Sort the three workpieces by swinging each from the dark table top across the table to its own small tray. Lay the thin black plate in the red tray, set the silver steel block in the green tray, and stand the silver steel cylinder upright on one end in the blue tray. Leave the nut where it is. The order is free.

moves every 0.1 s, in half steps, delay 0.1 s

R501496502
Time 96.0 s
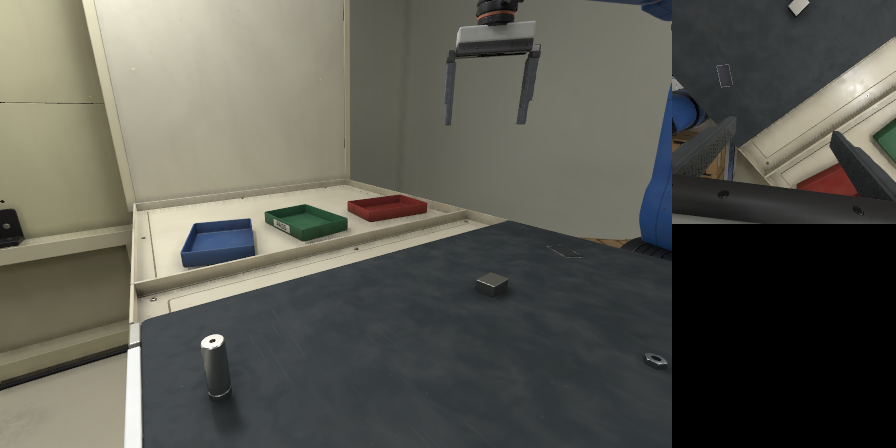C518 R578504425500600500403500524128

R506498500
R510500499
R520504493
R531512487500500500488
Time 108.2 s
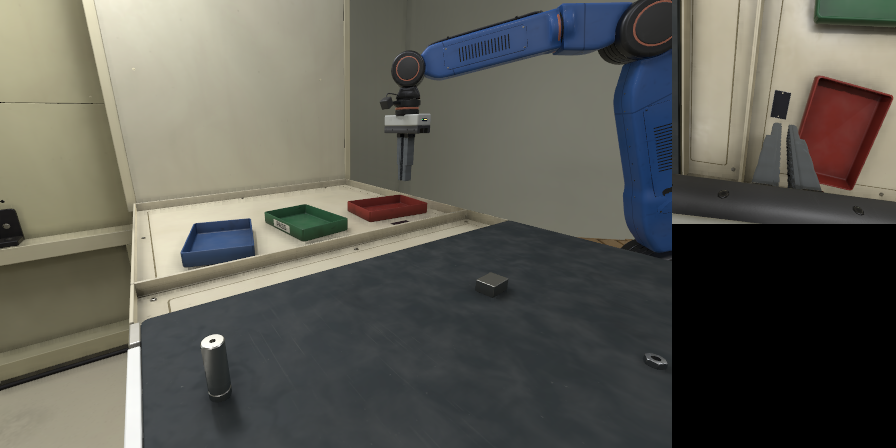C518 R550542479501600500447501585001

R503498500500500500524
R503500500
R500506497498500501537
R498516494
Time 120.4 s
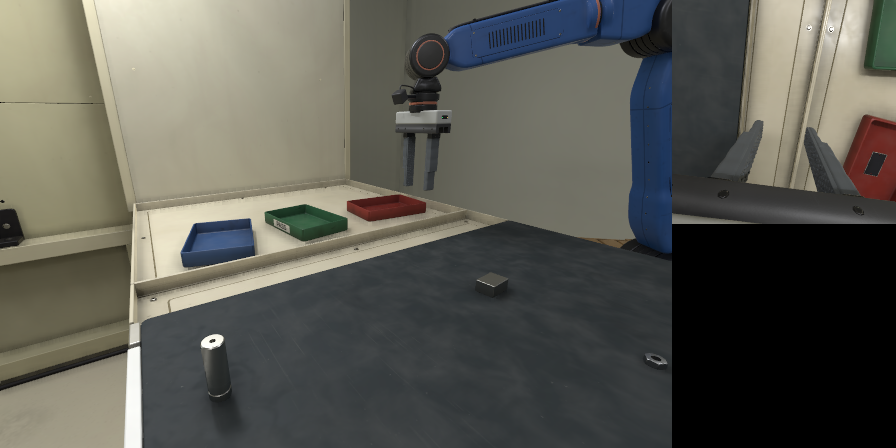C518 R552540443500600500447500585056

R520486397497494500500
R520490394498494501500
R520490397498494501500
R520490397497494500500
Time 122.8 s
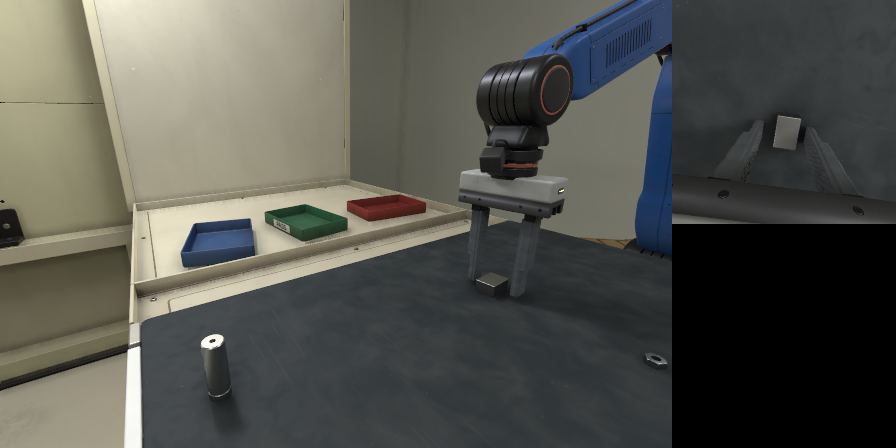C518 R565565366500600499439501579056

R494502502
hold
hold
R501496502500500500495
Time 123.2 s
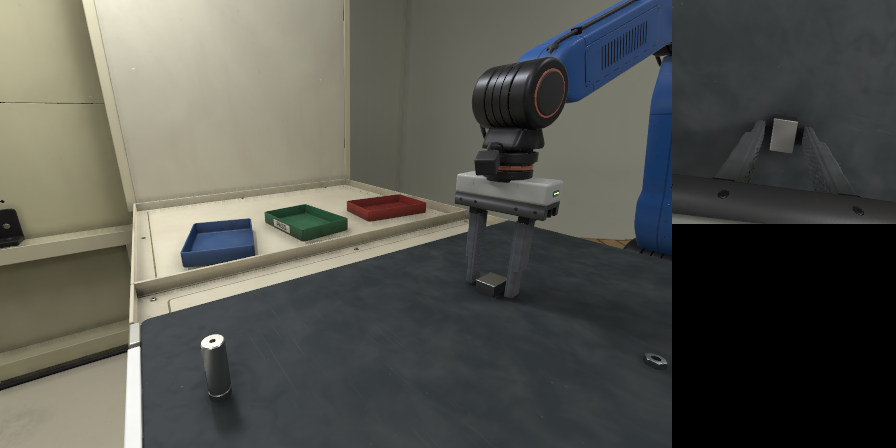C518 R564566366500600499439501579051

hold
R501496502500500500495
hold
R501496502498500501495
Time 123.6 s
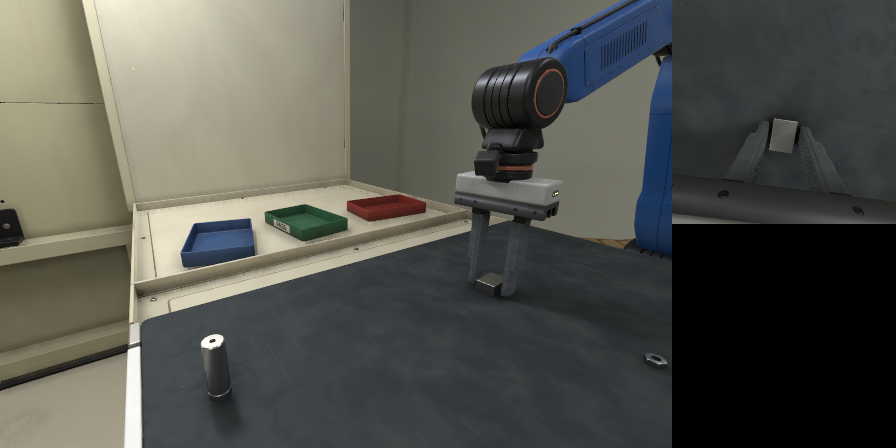C518 R564566366500600500439501579041

hold
R503496500500500500495
hold
R501496502500500500495
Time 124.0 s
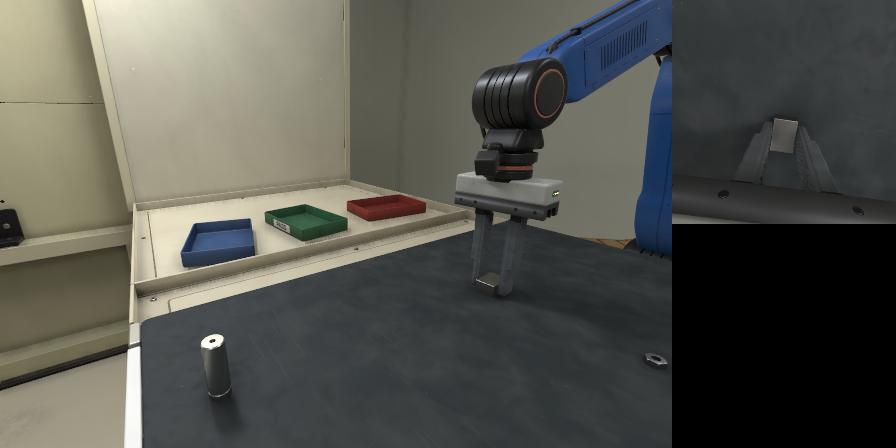C518 R564566366500600499439501579031

R501494502
R501494502500500500495
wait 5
R501492502
hold
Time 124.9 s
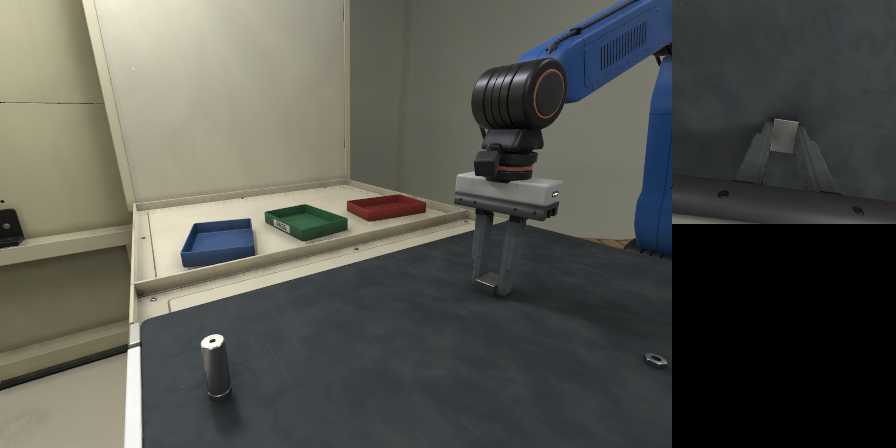C518 R564566366500600499439501579030

hold
hold
R501492502
R501488502
R500474503
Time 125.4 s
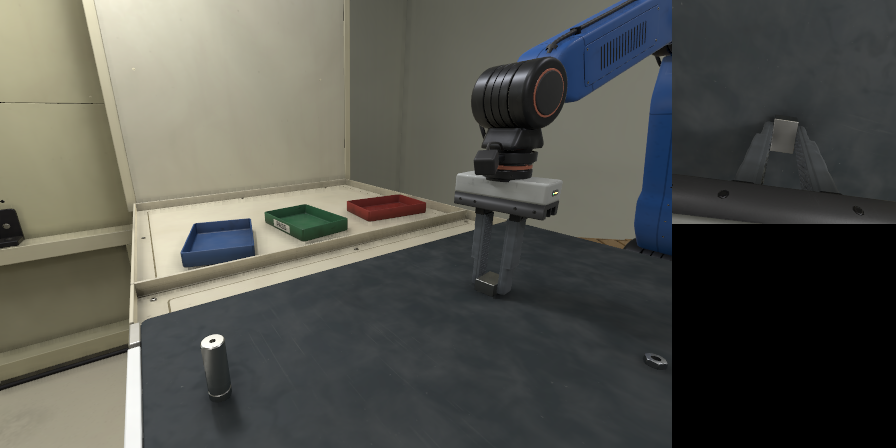C518 R564565366500600499439501579030

R498462504
R491450508
R481446511
R464450523
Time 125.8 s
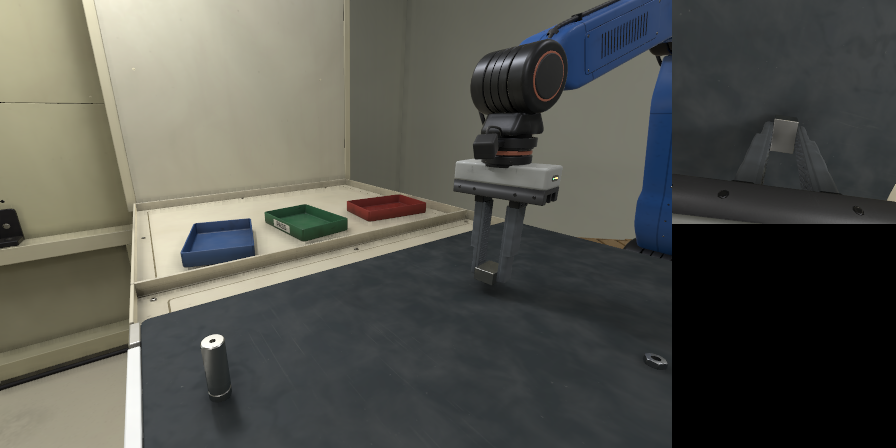C518 R563559367500600499439501579030

R449458533
R437466543
R432470550
R430474554
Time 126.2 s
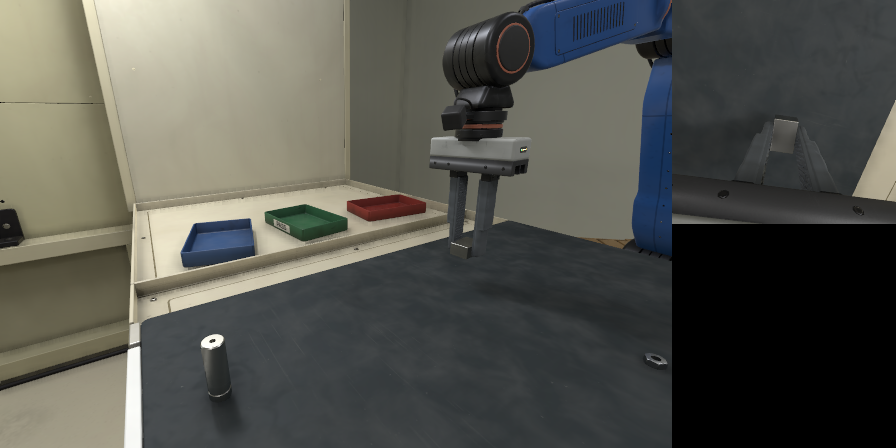C518 R553551372501600499439501579030

R429480555
R429482558
R428484561
R431484564
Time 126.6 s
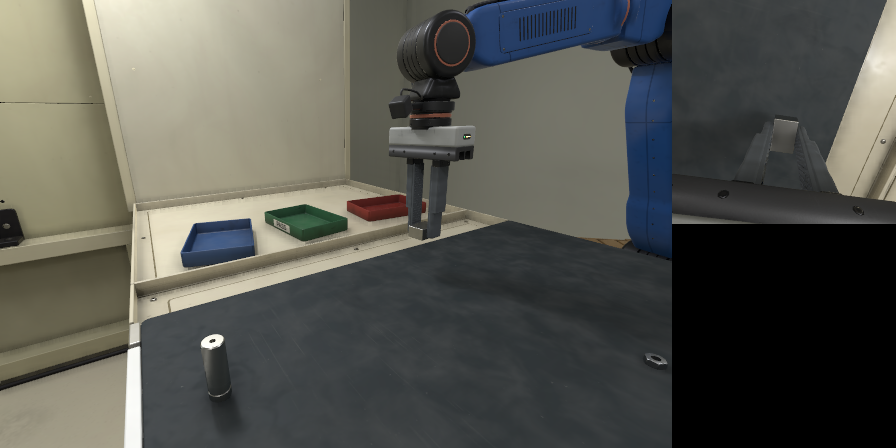C518 R538548383501600499439501579030

R435486566
R437488571
R439490573
R439494573
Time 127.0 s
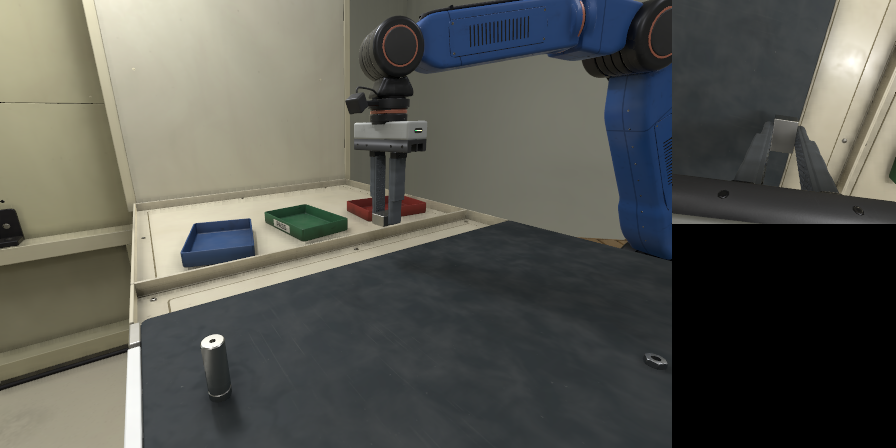C518 R524546397501600499439501579030

R440496572
R443496572
R444496573
R447494577501498502500
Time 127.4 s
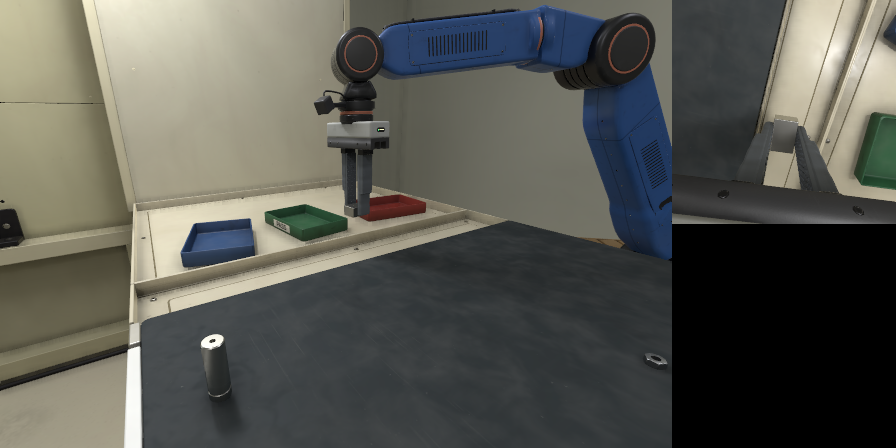C518 R511546411501600499439501579030

R447496577
R448494575
R451496575
R454496578
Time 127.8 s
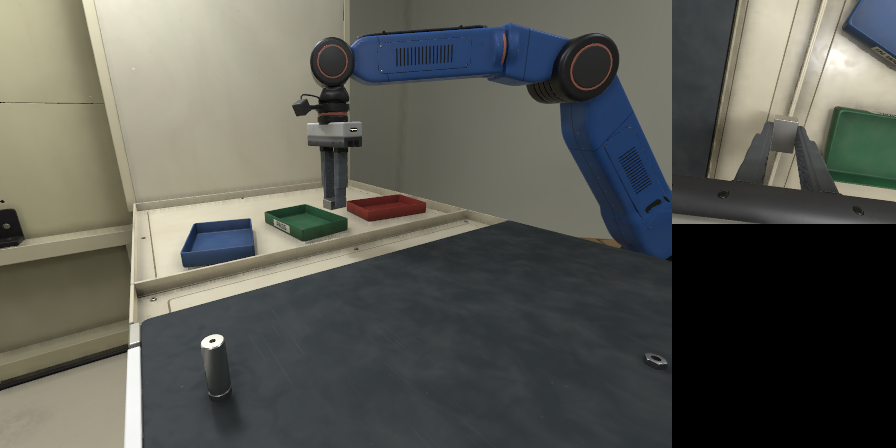C518 R500546427501600499438501579030

R456496582
R457498586
R460504586
R463508586
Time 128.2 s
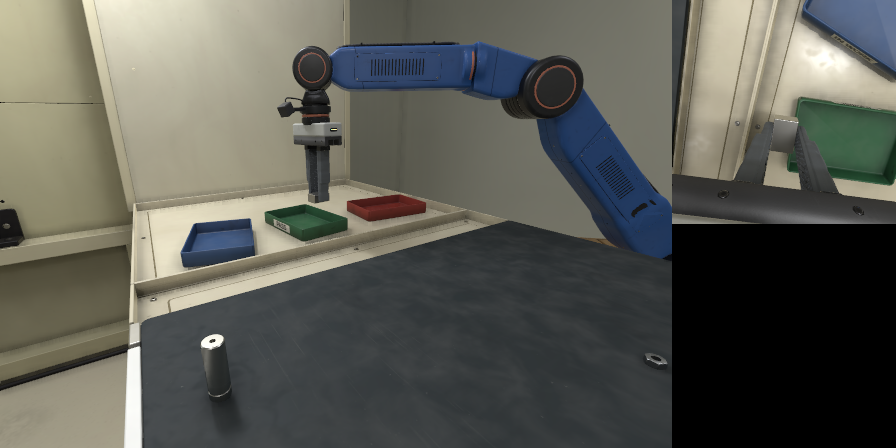C518 R490546443500600499438501579030

R465512585
R466518587
R470526588
R478536573
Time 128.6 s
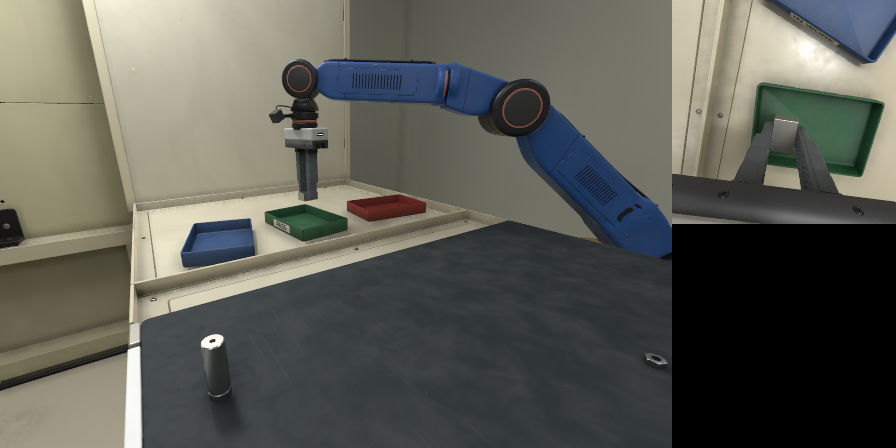C518 R482550460500600499438501579030

R484546553
R495552528
R500550513
R503540503
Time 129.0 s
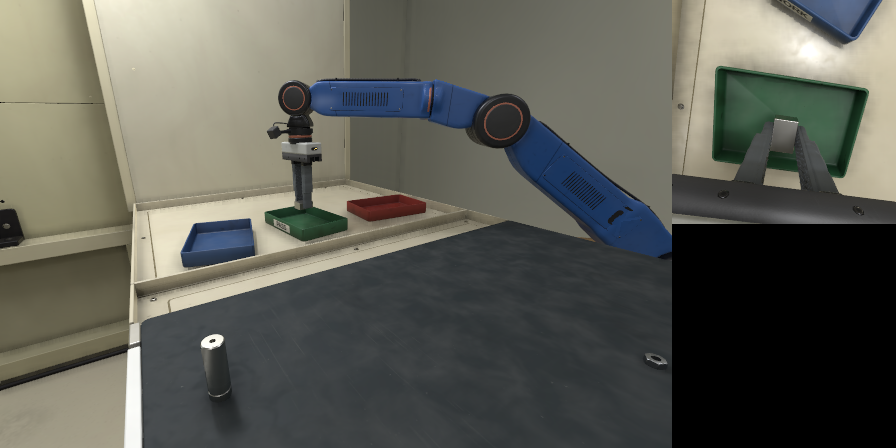C518 R478560472501600499438501579030

R500532500
R500520500
R503510500
hold
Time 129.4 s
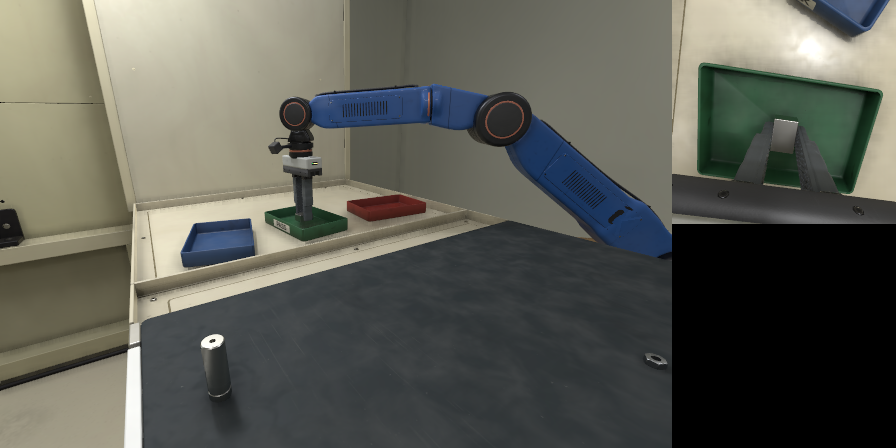C518 R478568472500600500438501579030

hold
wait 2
R501496502
R501500502
R504502502
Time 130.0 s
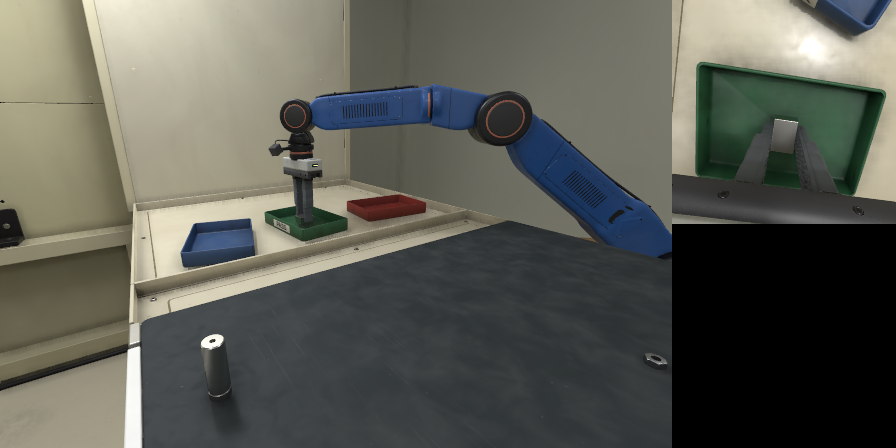C518 R478569472500600500438500579030

R504502502
hold
R503498500
R503498500
